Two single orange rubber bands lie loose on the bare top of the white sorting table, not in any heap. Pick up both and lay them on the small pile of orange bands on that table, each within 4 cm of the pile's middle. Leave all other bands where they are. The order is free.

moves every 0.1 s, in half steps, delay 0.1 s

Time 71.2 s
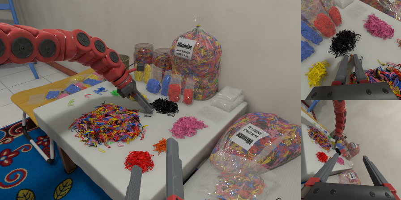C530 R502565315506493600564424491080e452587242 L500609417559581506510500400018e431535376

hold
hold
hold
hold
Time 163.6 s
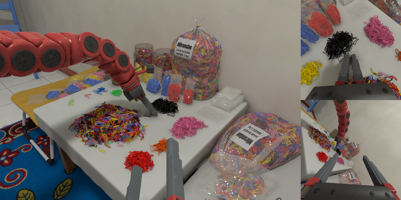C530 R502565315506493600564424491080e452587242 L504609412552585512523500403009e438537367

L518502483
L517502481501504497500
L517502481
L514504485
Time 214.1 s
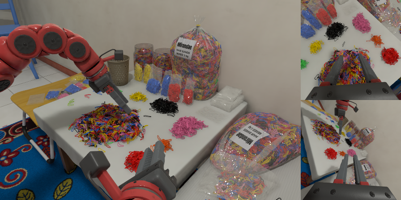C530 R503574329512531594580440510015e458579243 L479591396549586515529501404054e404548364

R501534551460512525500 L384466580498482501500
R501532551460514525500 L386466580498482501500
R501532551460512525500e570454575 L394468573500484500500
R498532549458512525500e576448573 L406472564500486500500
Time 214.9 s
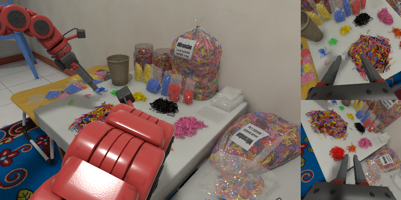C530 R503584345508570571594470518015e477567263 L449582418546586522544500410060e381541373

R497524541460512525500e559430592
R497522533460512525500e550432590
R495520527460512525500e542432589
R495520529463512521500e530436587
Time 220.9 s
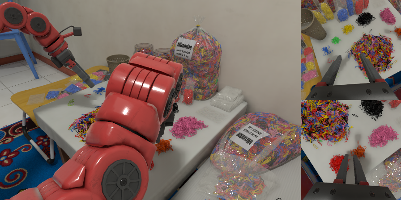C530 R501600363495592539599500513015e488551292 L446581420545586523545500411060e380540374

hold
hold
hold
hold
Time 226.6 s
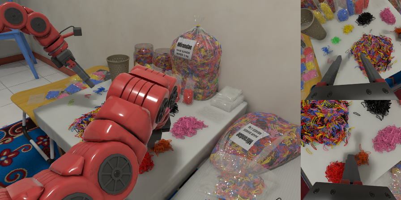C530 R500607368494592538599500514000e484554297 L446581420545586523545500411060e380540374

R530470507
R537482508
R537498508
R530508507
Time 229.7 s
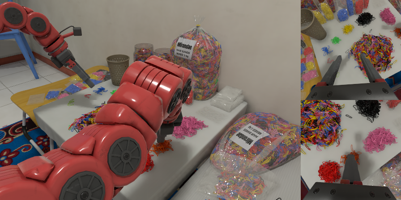C530 R507605370495592539599500514000e487550301 L446581420545586523545500411060e380540374

hold
hold
hold
hold
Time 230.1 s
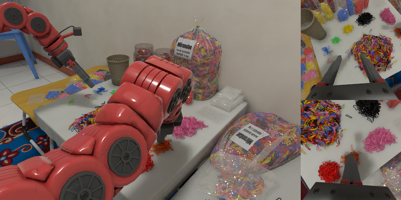C530 R507605370495592539599500514000e487550301 L446581420545586523545500411060e380540374

hold
hold
hold
hold
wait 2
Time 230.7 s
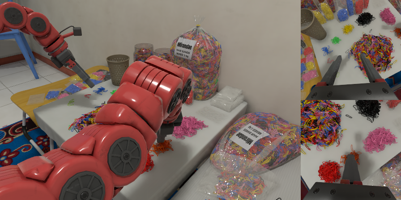C530 R507605370495592539599500514000e487550301 L446581420545586523545500411060e380540374

hold
hold
hold
hold
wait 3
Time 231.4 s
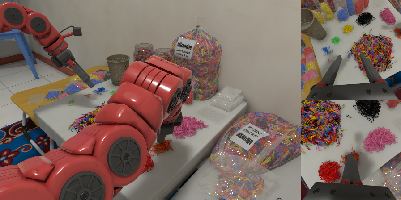C530 R507605370495592539599500514000e487550301 L446581420545586523545500411060e380540374

hold
hold
hold
hold
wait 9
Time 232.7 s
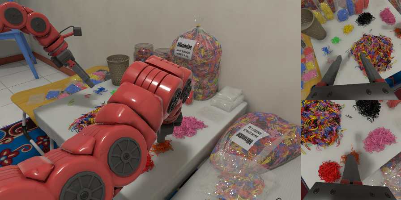C530 R507605370495592539599500514000e487550301 L446581420545586523545500411060e380540374

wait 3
R500490500
R497482499
R482476496
R461480490
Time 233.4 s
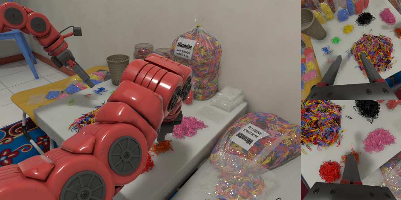C530 R507603370495592539599500514000e487549301 L446581420545586523545500411060e380540374

R443490488
R434498487
R440504487
R450506490
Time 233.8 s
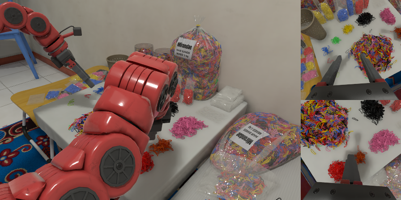C530 R499601368496592539599499513000e485551298 L446581420545586523545500411060e380540374

R470506492
hold
hold
hold
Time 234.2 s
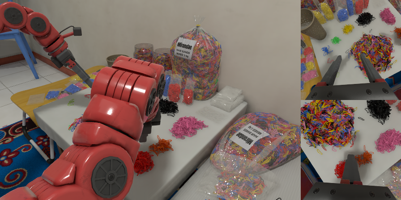C530 R494602367495592539599500513000e483554296 L446581420545586523545500411060e380540374

hold
hold
hold
hold
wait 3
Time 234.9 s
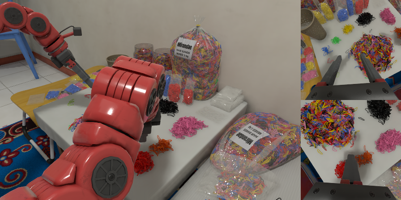C530 R494602367495592539599500514000e483554296 L446581420545586523545500411060e380540374

hold
hold
hold
hold
hold
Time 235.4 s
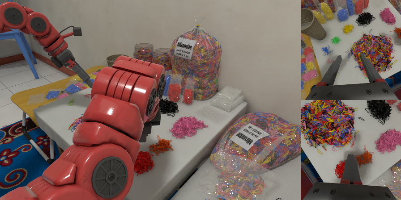C530 R494602367495592539599500514000e483554296 L446581420545586523545500411060e380540374

hold
hold
hold
hold
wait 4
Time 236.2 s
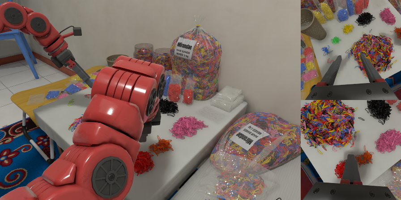C530 R494602367495592539599500514000e483554296 L446581420545586523545500411060e380540374

hold
hold
hold
hold
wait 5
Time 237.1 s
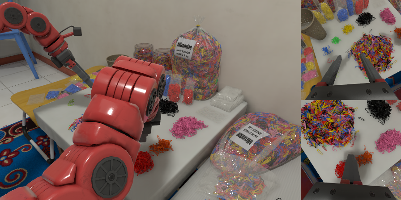C530 R494602367495592539599500514000e483554296 L446581420545586523545500411060e380540374

hold
hold
hold
hold
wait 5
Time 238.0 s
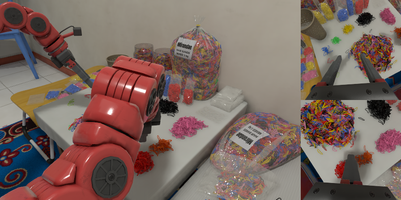C530 R494602367495592539599500514000e483554296 L446581420545586523545500411060e380540374

hold
hold
hold
hold
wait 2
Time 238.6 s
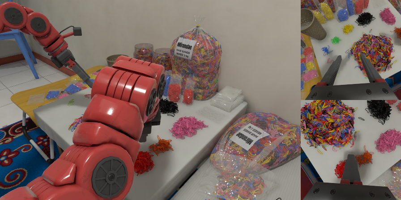C530 R494602367495592539599500514000e483554296 L446581420545586523545500411060e380540374

hold
hold
hold
hold
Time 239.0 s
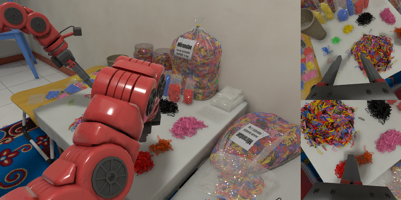C530 R494602367495592539599500514000e483554296 L446581420545586523545500411060e380540374

hold
hold
hold
hold
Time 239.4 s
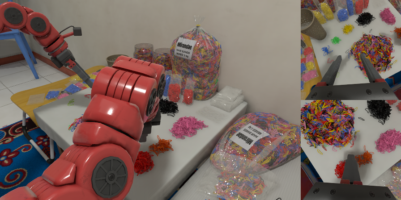C530 R494602367495592539599500514000e483554296 L446581420545586523545500411060e380540374

hold
hold
hold
hold
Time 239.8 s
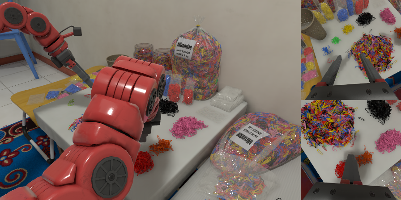C530 R494602367495592539599500514000e483554296 L446581420545586523545500411060e380540374

hold
hold
hold
R499510498
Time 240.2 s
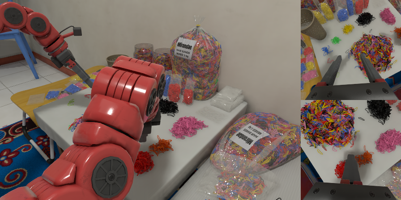C530 R494602367495592539599500514000e483554296 L446581420545586523545500411060e380540374

R499520496
R501532496
R500540494
R501538496
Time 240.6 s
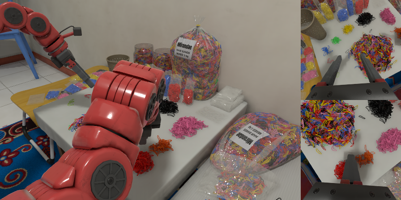C530 R494605367495592539599500514000e483555295 L446581420545586523545500411060e380540374

R501532496
R504522499
R506512500
R511506501
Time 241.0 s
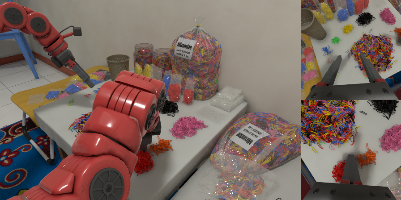C530 R494609367495592539599500514000e482557294 L446581420545586523545500411060e380540374

R513504500
R515504501
R517504500
R520504502
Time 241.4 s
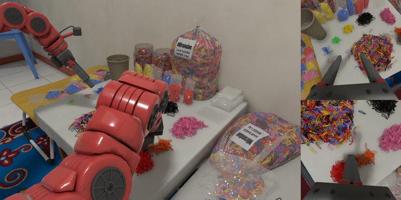C530 R496610367494592539599500514000e482557295 L446581420545586523545500411060e380540374

R520502502
R520502502
R517502500
hold
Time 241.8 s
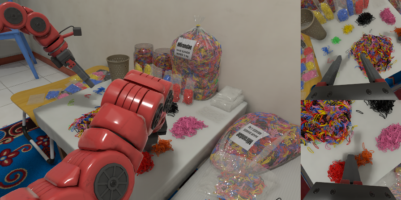C530 R498610367494592539599501514000e483556296 L446581420545586523545500411060e380540374

hold
R502496499
R495486498
R494466494e509478495
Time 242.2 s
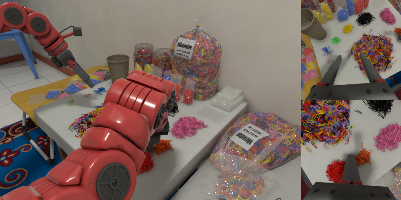C530 R499609367494592539599500514000e484556296 L446581420545586523545500411060e380540374

R494448489500502500540
R503430484502504499540 L499500498
R510422480503510501540
R516422473503518501540
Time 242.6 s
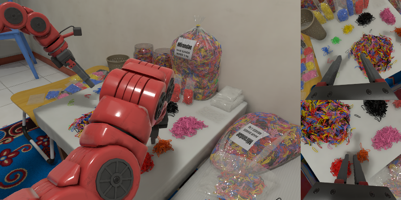C530 R499602365496592539599499512021e485553294 L446581420545586523545500411060e380540374

R522426473504528501532
R525438474504532501500
R524450477504528501500
R518470483503520501500
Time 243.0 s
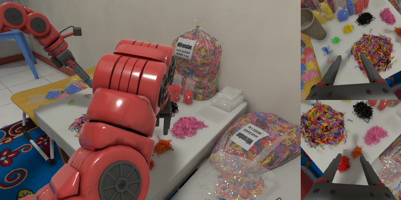C530 R502590362501591542600499499060e488549290 L446581420545586523545500411060e380540374

hold
R503494497
hold
hold
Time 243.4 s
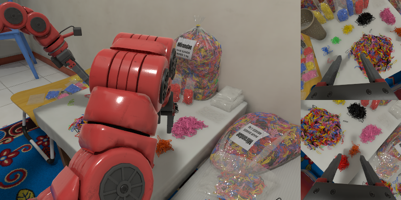C530 R503587360504591542600500492060e489547288 L446581420545586523545500411060e380540374

hold
hold
hold
hold
hold
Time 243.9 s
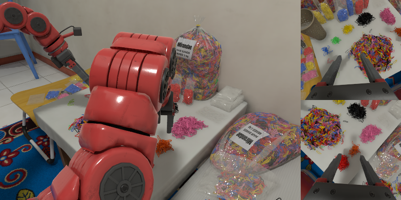C530 R503587360504591542600500492060e489547288 L446581420545586523545500411060e380540374

hold
hold
hold
hold
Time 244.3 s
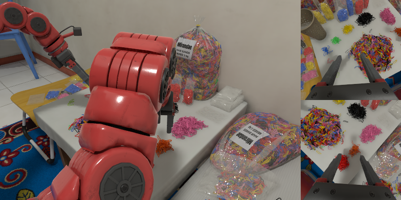C530 R503587360504591542600500492060e489547288 L446581420545586523545500411060e380540374

hold
hold
hold
hold
hold
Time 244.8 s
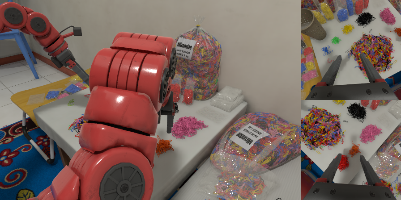C530 R503587360504591542600500492060e489547288 L446581420545586523545500411060e380540374

hold
hold
hold
hold
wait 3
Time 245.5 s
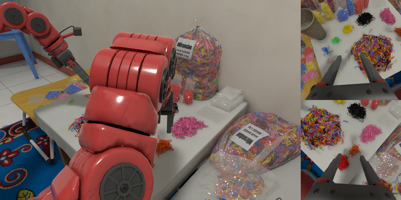C530 R503587360504591542600500492060e489547288 L446581420545586523545500411060e380540374

hold
hold
hold
hold
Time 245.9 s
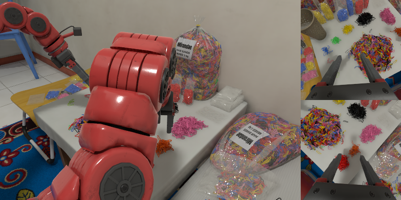C530 R503587360504591542600500492060e489547288 L446581420545586523545500411060e380540374

hold
hold
hold
hold
hold
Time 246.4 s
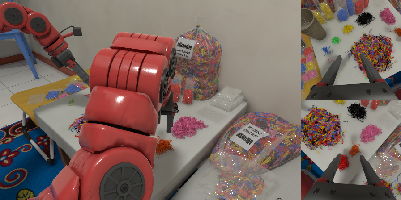C530 R503587360504591542600500492060e489547288 L446581420545586523545500411060e380540374

hold
hold
hold
hold
hold
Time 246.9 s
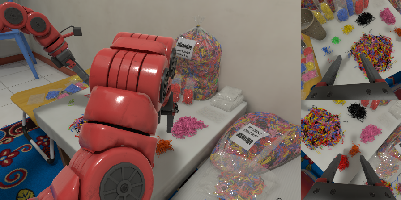C530 R503587360504591542600500492060e489547288 L446581420545586523545500411060e380540374

hold
hold
hold
hold
hold
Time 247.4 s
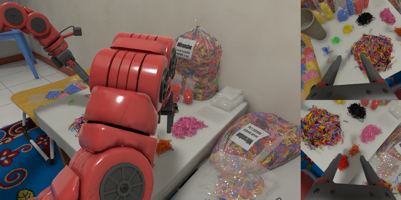C530 R503587360504591542600500492060e489547288 L446581420545586523545500411060e380540374

hold
hold
hold
hold
hold
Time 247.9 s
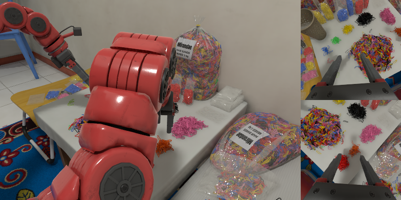C530 R503587360504591542600500492060e489547288 L446581420545586523545500411060e380540374

hold
hold
hold
hold
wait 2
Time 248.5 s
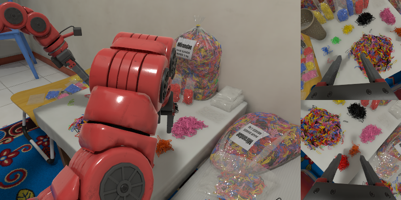C530 R503587360504591542600500492060e489547288 L446581420545586523545500411060e380540374

hold
hold
hold
hold
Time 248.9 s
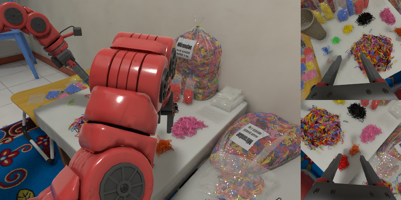C530 R503587360504591542600500492060e489547288 L446581420545586523545500411060e380540374

hold
hold
hold
hold
hold
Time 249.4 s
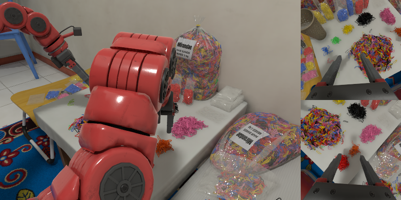C530 R503587360504591542600500492060e489547288 L446581420545586523545500411060e380540374

hold
hold
hold
hold
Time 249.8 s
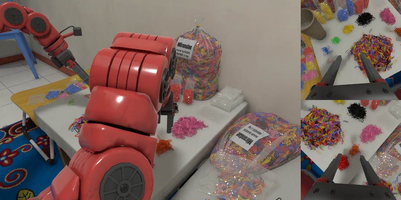C530 R503587360504591542600500492060e489547288 L446581420545586523545500411060e380540374

hold
hold
hold
hold
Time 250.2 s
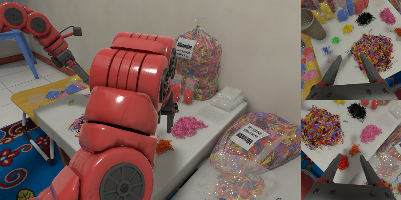C530 R503587360504591542600500492060e489547288 L446581420545586523545500411060e380540374

hold
hold
hold
hold
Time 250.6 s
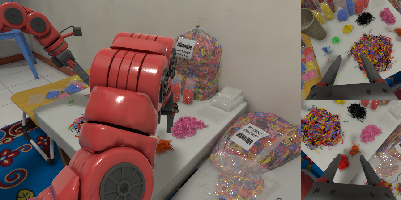C530 R503587360504591542600500492060e489547288 L446581420545586523545500411060e380540374

done
